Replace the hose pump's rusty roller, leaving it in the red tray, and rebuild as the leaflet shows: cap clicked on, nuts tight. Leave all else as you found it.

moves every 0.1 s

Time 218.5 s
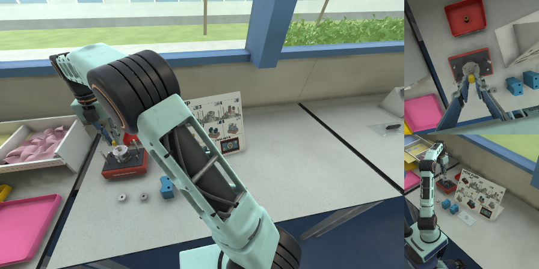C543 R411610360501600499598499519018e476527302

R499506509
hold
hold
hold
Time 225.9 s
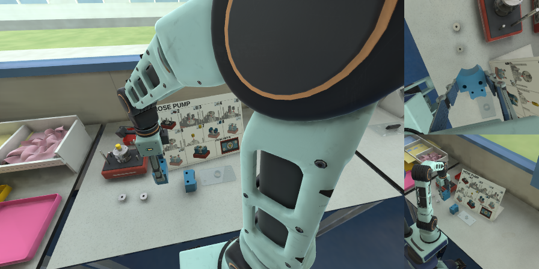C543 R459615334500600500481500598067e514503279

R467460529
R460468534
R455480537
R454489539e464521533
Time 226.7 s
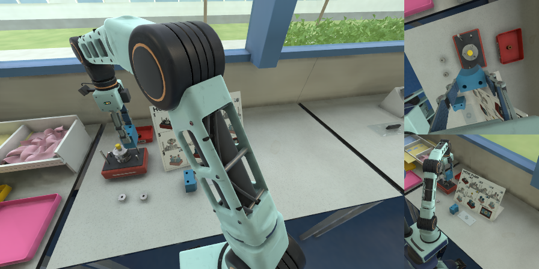C543 R426601362501600499482502598067e490519303

R492504507
hold
hold
hold
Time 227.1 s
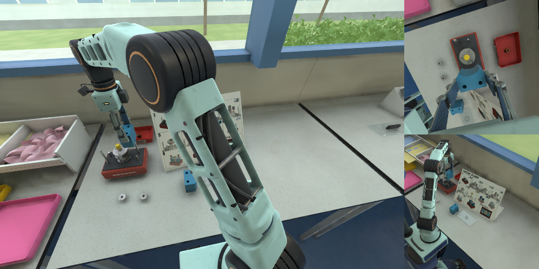C543 R424602364500600500482500598067e489521305

hold
R500502499
R500506499
R499508499500499500500
R500510500
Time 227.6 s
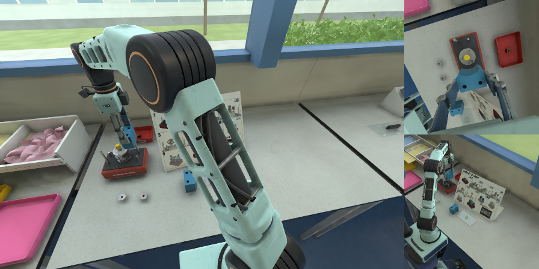C543 R424604364500600500481500598067e489521305

R500516500
R500522500
R500525500
R500525501
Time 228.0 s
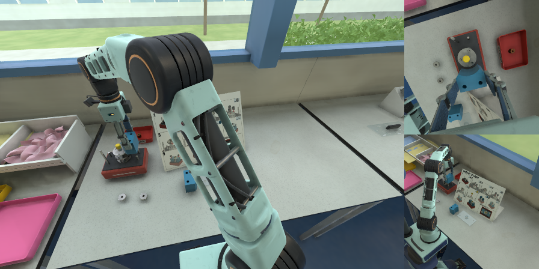C543 R424613364500600500481500598067e488522306

R500525501
R500525501
R500521501
R500515501
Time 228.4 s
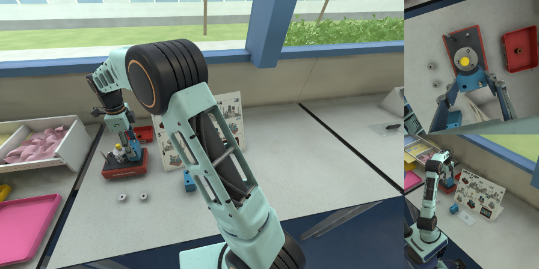C543 R424624363500600499481501598067e486524308

R500507501
R500503501
R500501501
hold
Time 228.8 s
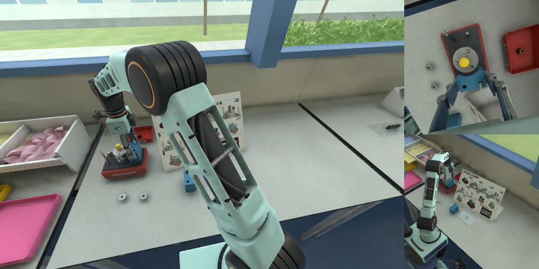C543 R424626363500600500481500598067e486525309

hold
R500501501500500500517
hold
R500500500
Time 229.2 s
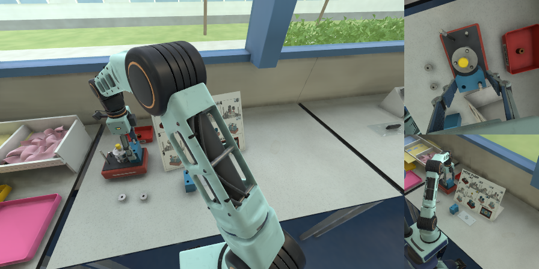C543 R424627364500600500481500598084e486525309

hold
R500495500
R500487500
R500477499
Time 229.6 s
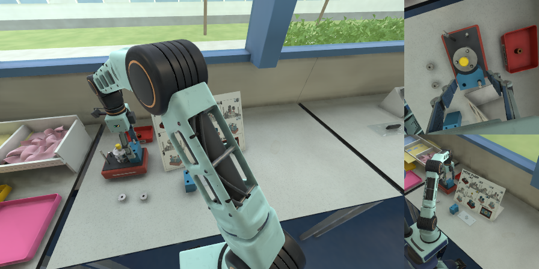C543 R424623364500600500481500598084e486524308

R500468499
R505467498
R513474495
R526483488
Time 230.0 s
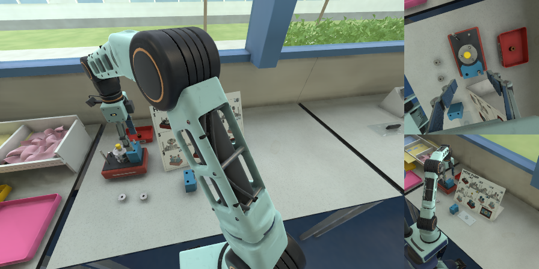C543 R428611362500600500481500598084e490520305

R542490481
R553497476
R557501475500501500500
R557504475
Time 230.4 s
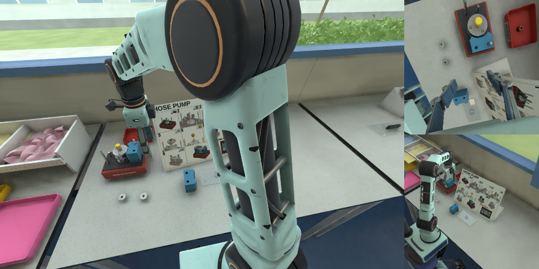C543 R450609352499600501482499598084e505509293

R557507475
R556512475
R555518476
R549526479
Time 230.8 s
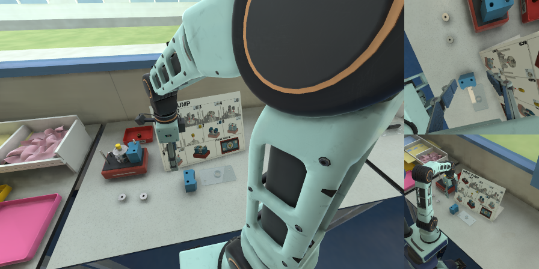C543 R474616342499600501482499598084e518503279

R539535483
R527536488
R514529494
R504517498
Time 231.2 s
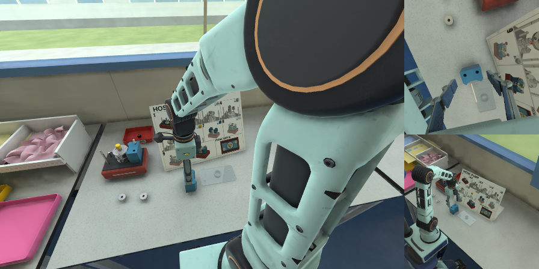C543 R484629337499600500482500598084e519503278

hold
R500501500
hold
hold
hold
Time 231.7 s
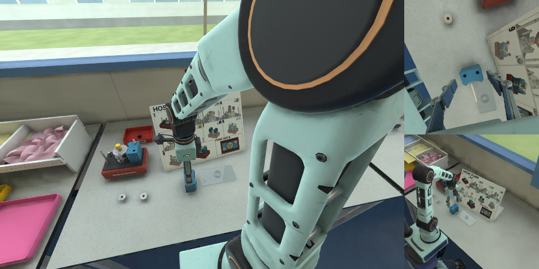C543 R484630337500600500482500598084e519503279

R500506500
R501512500
R501520501
R500524501
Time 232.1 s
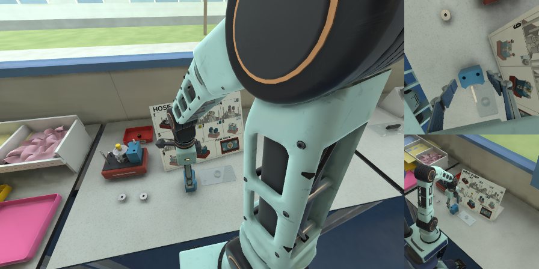C543 R484636337500600500482500598084e517504282

R500520500
R500512499500499500500
R500506500
R500503501
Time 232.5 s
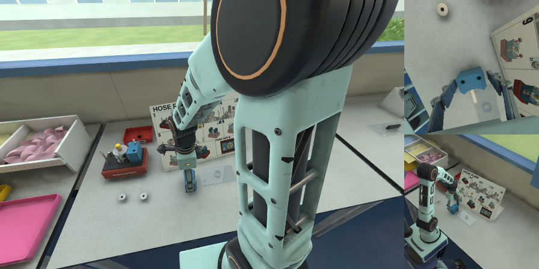C543 R484641337500600500481500598084e515505287

hold
hold
R500500500500500500471
hold
hold
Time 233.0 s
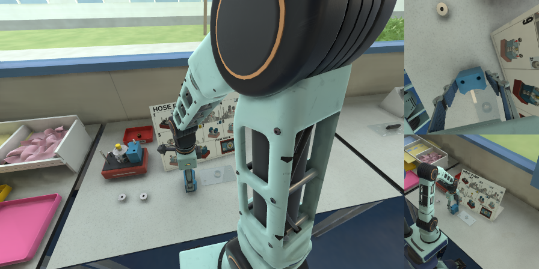C543 R484642337500600500481500598072e514505287

hold
hold
hold
R500499500
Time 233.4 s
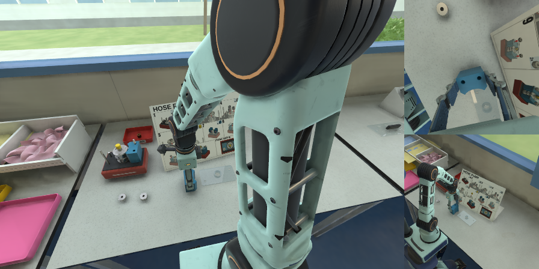C543 R484642337500600500481500598067e514505287

R500494500
R500487500
R500483500
R500483500
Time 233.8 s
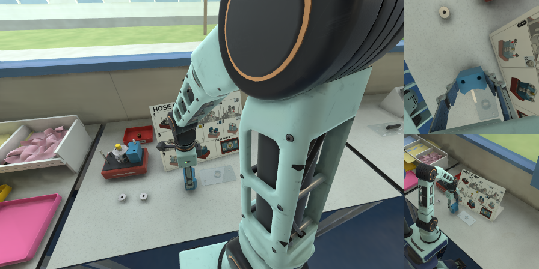C543 R484637337500600500481500598067e516504284

R500489500
hold
hold
R499492500
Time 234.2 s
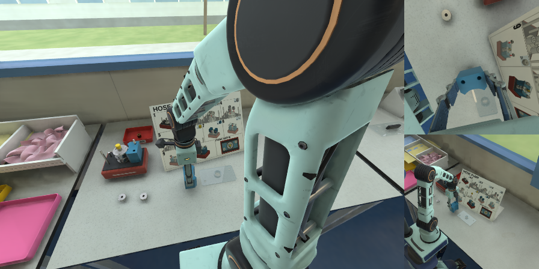C543 R484635337500600500481500598067e517504282

R498482500
R493466501
R487455503
R476452506
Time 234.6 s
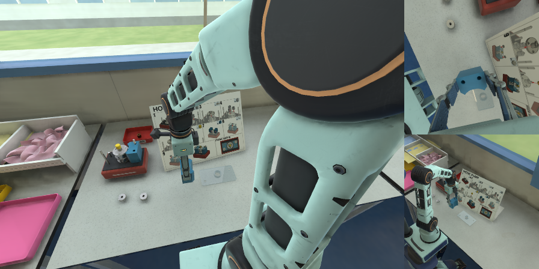C543 R481622338500600500481500598067e520502276

R466455508
R456463510
R450471512
R446479514
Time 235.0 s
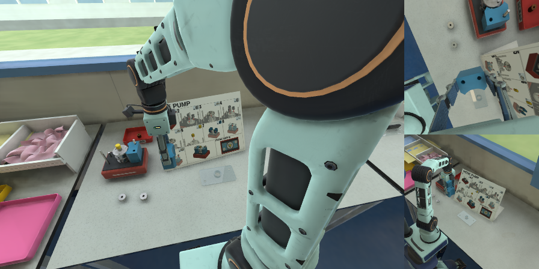C543 R463605342500600500481500598067e516503279

R445485514
R442489514e467513526
R441493514
R442497514
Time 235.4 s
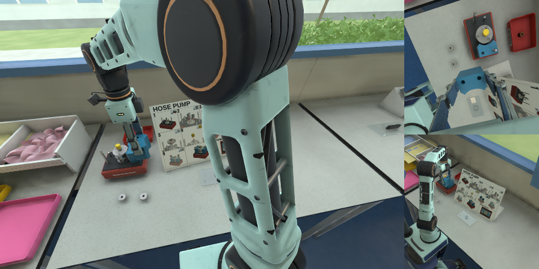C543 R439600348501600499481501598067e502509291

R443498515
R442499515
R441500514
R443501513501500501500
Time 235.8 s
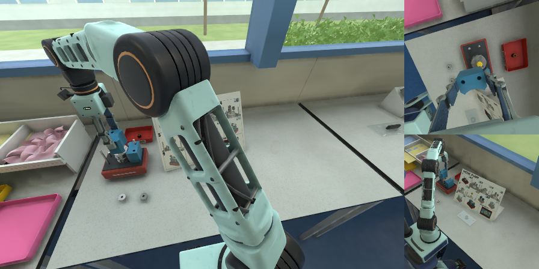C543 R414600354501600499481501598067e484522303

R450502512
R463504509
R479506506
R492503503
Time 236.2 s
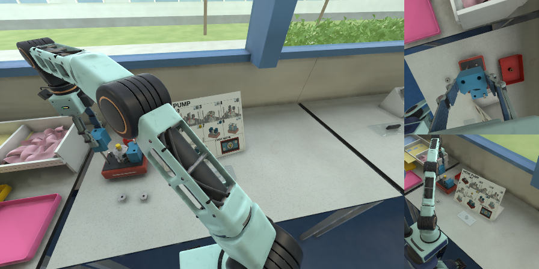C543 R398602358501600499481501598067e470538309

hold
hold
hold
R500503500
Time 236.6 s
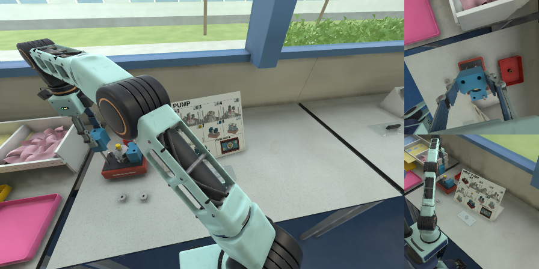C543 R397602358500600500481500598067e470538309

R500506501
R500508501
R500509501
R500515500
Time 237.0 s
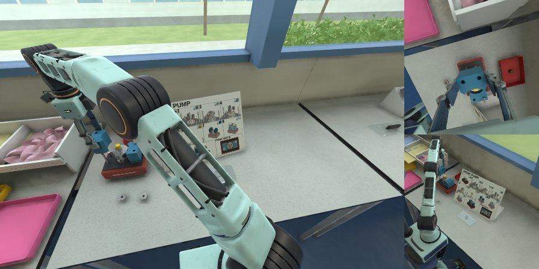C543 R397606359500600500481500598067e470538310

R500522500
R500525500
R500526501
R499526501
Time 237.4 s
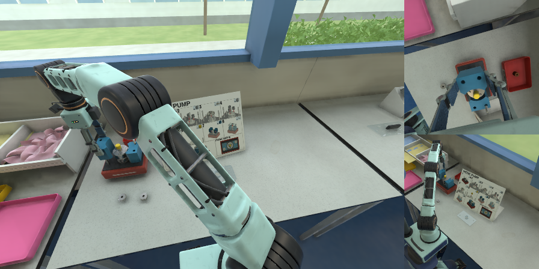C543 R397617358500600500481500598067e470538310

R499525500
R499520500
R499514501
R499509501
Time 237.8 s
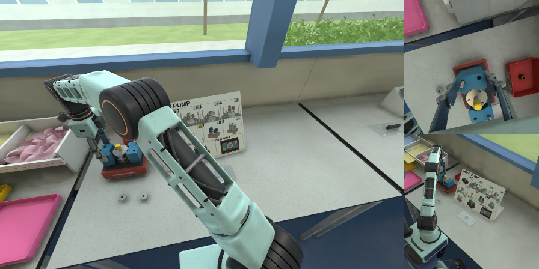C543 R397626358500600500481500598067e470540311

R499505501
hold
hold
R499500501
R499500501500500500516
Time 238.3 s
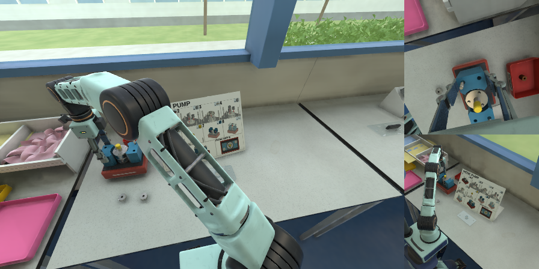C543 R397626359500600500481500598068e470540311

hold
hold
R500500499
R500498499
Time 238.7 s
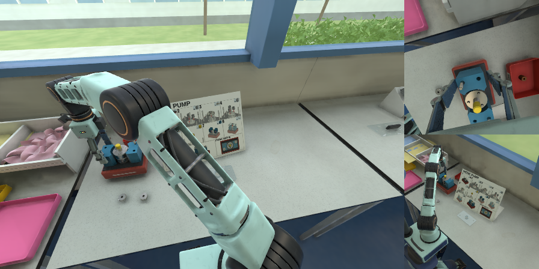C543 R397626359500600500481500598083e469540311

R500492499
R500484500
R500474500
R501468500500501500464
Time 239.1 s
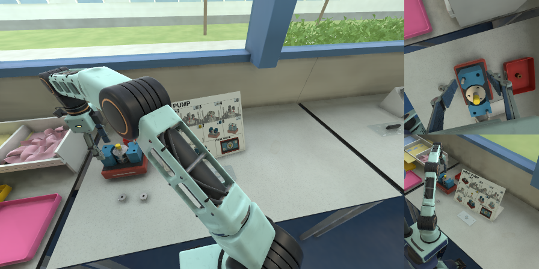C543 R397618359500600500481500598083e470539310

R507469499500503499500
R516477498500506499500
R533487497500512500500
R548493496500518500500
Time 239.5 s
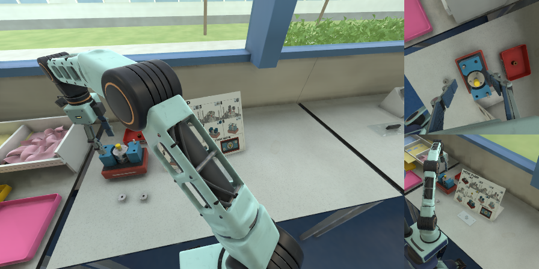C543 R407610358500600500494500600083e476531307

R557496495500521500500
R559499495499522500500
R560500495499523500500
R561500495499523499500
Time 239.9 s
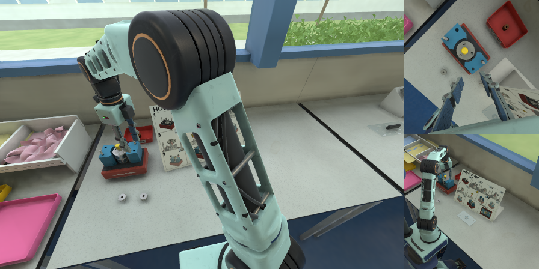C543 R433609356499600501528500596047e493515299

R559500494499522499500
R559500495499523499500
R559500495499523499500
R560500495499523499500
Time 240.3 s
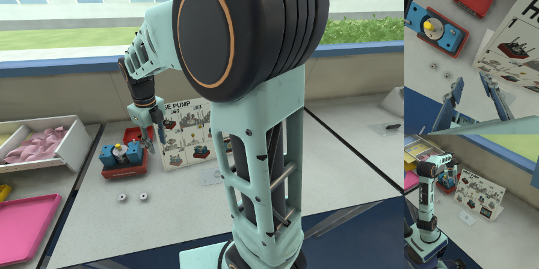C543 R458609353499600500559500581047e507507289

R560502495500522499500
R560504495500522499500
R559507495499522499500
R559510495499523499500
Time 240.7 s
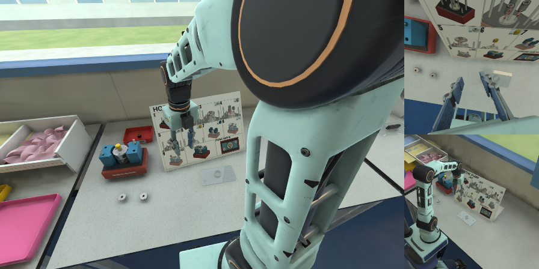C543 R484611351499600500582501557047e518503280

R557516495500522499500
R556522495500521499500
R549530496500519499500
R543537497500516499500
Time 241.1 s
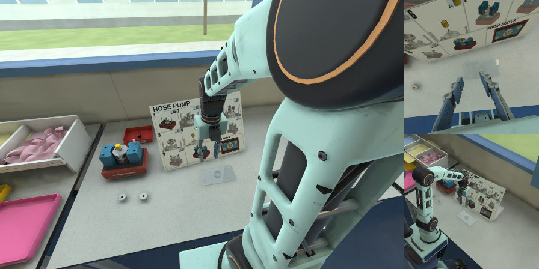C543 R507622349499600500596500529047e522502277

R532544498500512499500
R521546499500508499500
R510535500500504499500
R504523499
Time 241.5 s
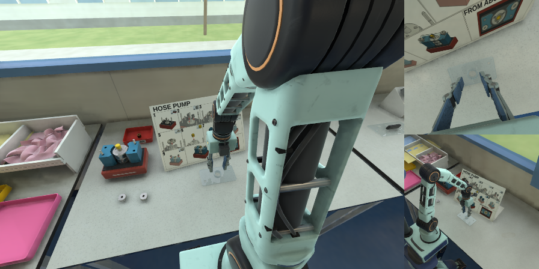C543 R515639349500600499598500519047e520505288

R501510500
R500503500
R499500500
hold
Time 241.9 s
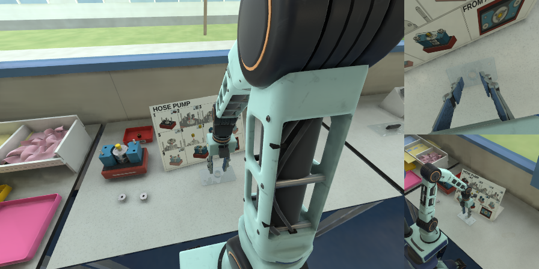C543 R515641349500600500598500519047e519505290

hold
hold
R501507500e495502505
R502514500e493504511
R501516500
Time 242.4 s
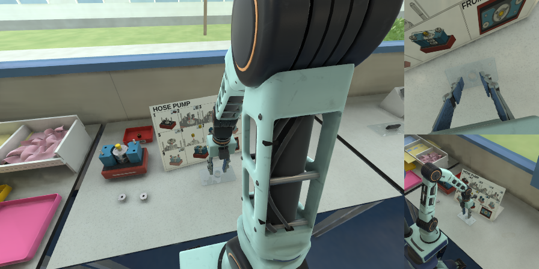C543 R515644349500600500598500519047e517506292

R501513500
R500509500
R500505500
hold
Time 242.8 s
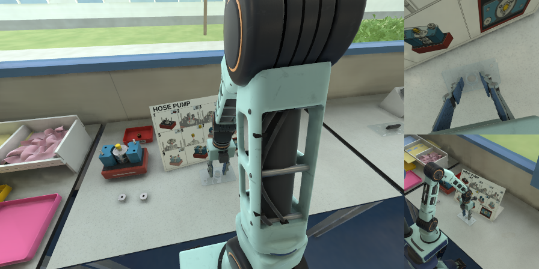C543 R516648349500600500598500519047e516508296

R500500500
R500500500500500500475
hold
hold
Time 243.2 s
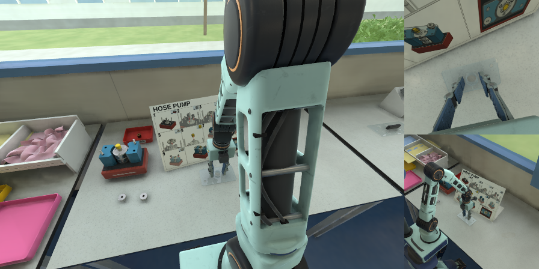C543 R516648349500600500598500519037e516508296

hold
hold
hold
R500499500
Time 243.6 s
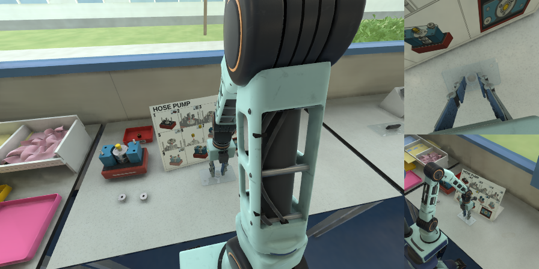C543 R516648349500600500598500519033e516508296

R500494500
R500487500
R500483500
R500484500
